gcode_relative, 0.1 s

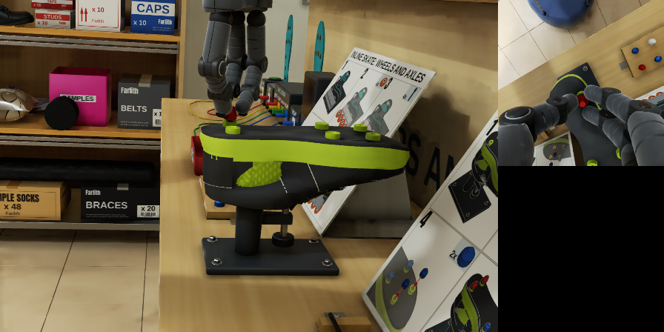R 564 -122 222, 0 0 -100, 53 85 0, 6, tips 0 -15 177, 15 13 178, -15 13 178. Base. Camera 473 -968 359, 14 96 -26, 99 -13 7

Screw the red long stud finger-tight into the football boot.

G91 G1 X-0.8 Y-0.3 Z-0.4 A0.0 B0.0 C5.3 S6.3
